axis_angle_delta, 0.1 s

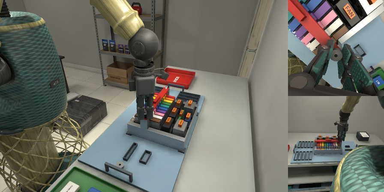R 658 -121 1012, 0 1 -100, 38 -92 -1, 20. Base. Camera 784 -605 1372, -22 83 -51, 97 25 -1

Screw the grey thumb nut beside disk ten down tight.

position: 0.0 0.0 0.0; rotation: 0.23 -0.45 0.86 0.1; gripper: 3.6
base: 0.0 0.0 0.0
